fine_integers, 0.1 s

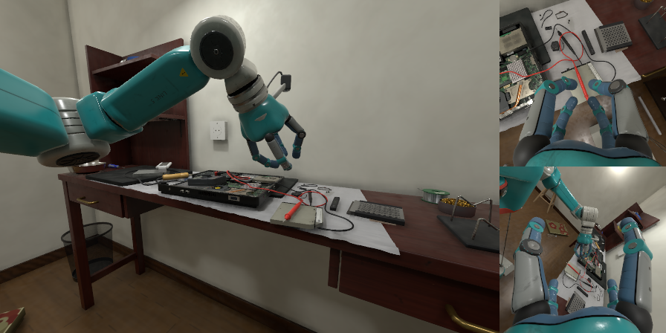R 440 -117 1051, -16 96 -21, 99 16 -2, 126, tips 0 -73 123, 72 0 123, 0 72 123, -72 0 123. L 524 160 854, 61 -24 -75, 22 -86 46, 28, tips 0 20 123, 20 0 123, 0 -21 123, -20 0 123. Camera 162 44 897, 87 46 -16, 47 -88 0
44010,-11704,105087,-12384,-14350,-9797,12610,0,-7254,12323,7235,0,12329,0,7236,12329,-7235,0,12329,52444,16002,85398,25792,5132,8343,2760,0,2044,12334,2012,0,12328,0,-2056,12311,-2015,0,12301

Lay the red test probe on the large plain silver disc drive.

done
